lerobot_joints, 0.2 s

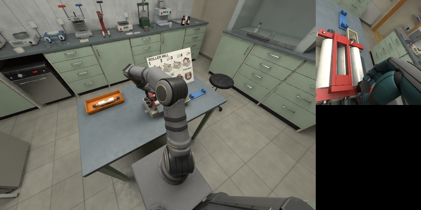R joints 24 32 33 83 -38 101 147, 450 -81 140, 0 0 -100, -70 -72 0, 24, tips 12 21 104, 18 58 106, 3 57 105. Torso joints 514. Base. Head -29 50. Camera 8 121 642, 56 -32 -76, -49 -87 0
{"j1.pos": 23.6, "j2.pos": 31.8, "j3.pos": 33.1, "j4.pos": 83.2, "j5.pos": -38.0, "j6.pos": 101.5, "j7.pos": 147.2, "grip.pos": 30, "thumb_x.pos": 11.8, "thumb_y.pos": 20.7, "thumb_z.pos": 104.0, "index_x.pos": 17.5, "index_y.pos": 58.2, "index_z.pos": 105.5, "middle_x.pos": 3.0, "middle_y.pos": 56.6, "middle_z.pos": 104.7, "t1.pos": 513.6, "forward.pos": 0.0, "left.pos": 0.0, "turn_left.pos": 0.0, "pan.pos": -29.3, "tilt.pos": 49.8}

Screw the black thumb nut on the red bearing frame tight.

{"j1.pos": 28.4, "j2.pos": 19.3, "j3.pos": 37.4, "j4.pos": 100.7, "j5.pos": -46.8, "j6.pos": 82.4, "j7.pos": 123.2, "grip.pos": 40, "thumb_x.pos": 12.8, "thumb_y.pos": 14.7, "thumb_z.pos": 104.0, "index_x.pos": 17.6, "index_y.pos": 64.2, "index_z.pos": 105.5, "middle_x.pos": 3.0, "middle_y.pos": 62.6, "middle_z.pos": 104.7, "t1.pos": 513.5, "forward.pos": 0.1, "left.pos": 0.0, "turn_left.pos": 0.0, "pan.pos": -29.2, "tilt.pos": 49.7}
